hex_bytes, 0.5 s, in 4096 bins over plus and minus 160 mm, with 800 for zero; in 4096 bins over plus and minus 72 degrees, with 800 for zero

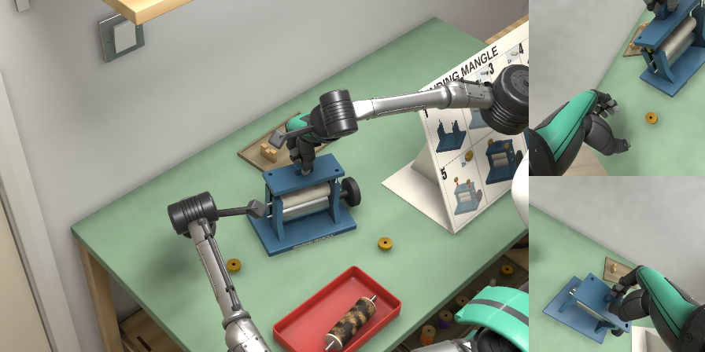R 78 987 1039, 6 100 2, -42 1 91, 9, tips 18 32 125, 23 56 126, 6 56 124, -10 43 56, -22 42 51. L -104 1065 910, 0 100 0, 14 0 -99, 56, tips 15 -11 124, 21 -82 126, 4 -82 125, -13 -83 121, -28 -85 109. Base. Camera 1967, 0 70 71, 100 -1 0

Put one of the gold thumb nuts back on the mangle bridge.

806806845800800800FFF8008008008008008008008008008008008008008008008008008008008008006AD800800800800800800800800800800800800800800800800800800
